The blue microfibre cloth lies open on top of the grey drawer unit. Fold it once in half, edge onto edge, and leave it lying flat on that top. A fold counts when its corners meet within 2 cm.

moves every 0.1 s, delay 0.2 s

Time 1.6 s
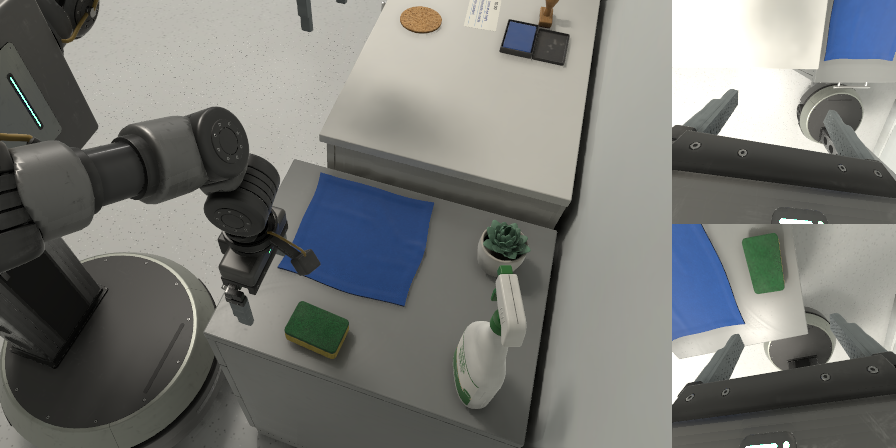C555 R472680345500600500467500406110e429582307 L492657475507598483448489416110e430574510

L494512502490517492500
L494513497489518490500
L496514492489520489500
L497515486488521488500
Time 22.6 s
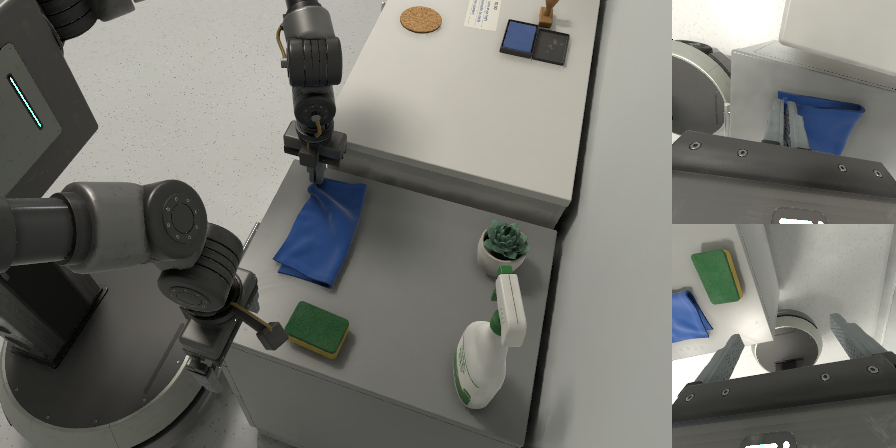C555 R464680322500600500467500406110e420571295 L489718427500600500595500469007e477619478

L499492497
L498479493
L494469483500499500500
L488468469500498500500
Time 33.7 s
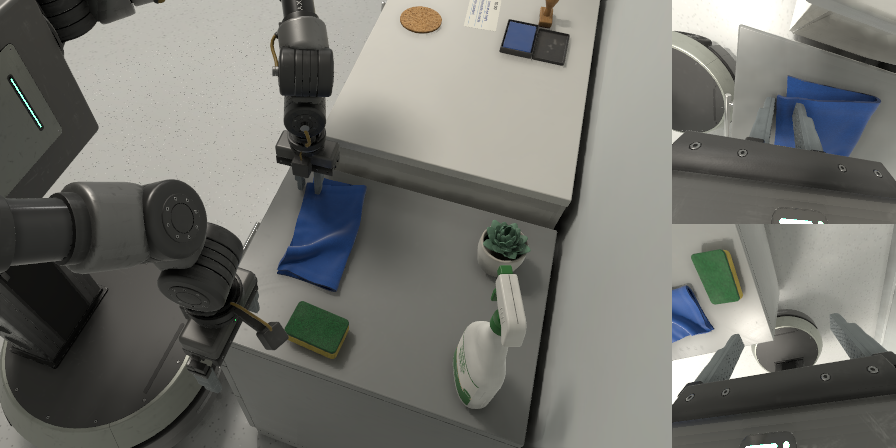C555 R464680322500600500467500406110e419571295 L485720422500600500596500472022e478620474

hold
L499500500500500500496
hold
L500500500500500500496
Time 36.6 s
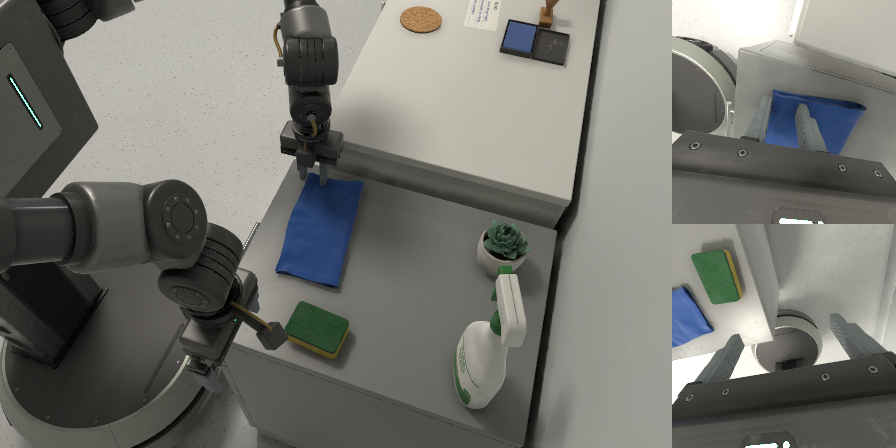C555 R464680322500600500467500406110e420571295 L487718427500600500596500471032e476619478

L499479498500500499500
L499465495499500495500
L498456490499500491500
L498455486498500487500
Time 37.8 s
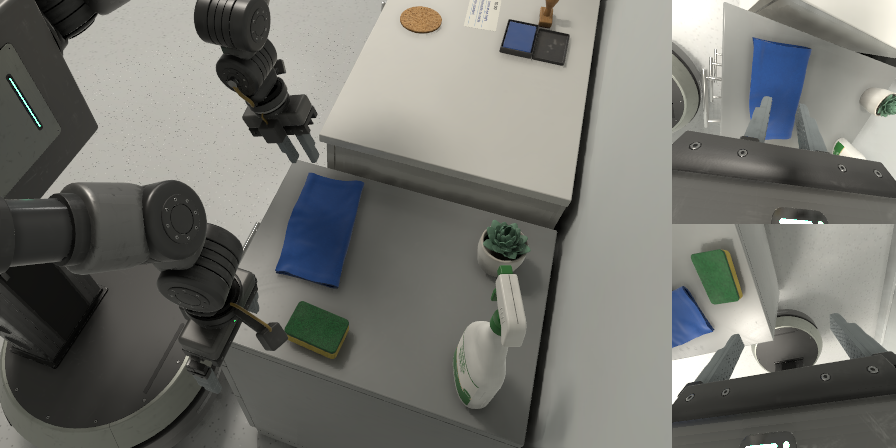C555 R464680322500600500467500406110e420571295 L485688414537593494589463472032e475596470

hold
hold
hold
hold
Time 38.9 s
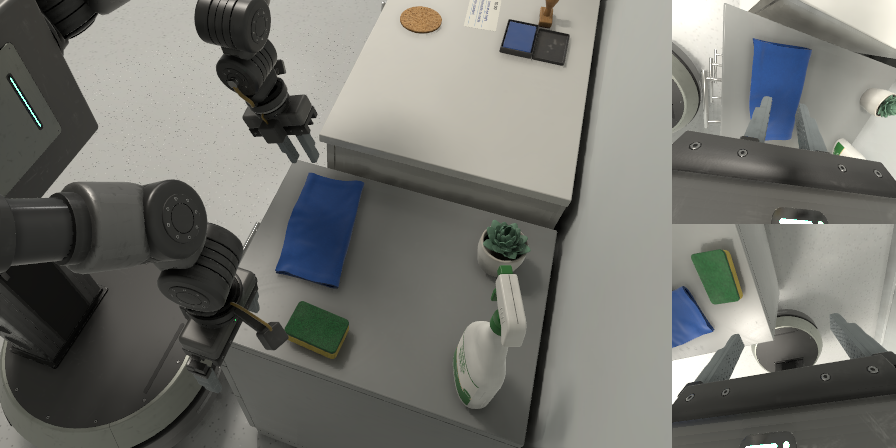C555 R464680322500600500467500406110e420571295 L485689415537593494589463472032e475596469

done
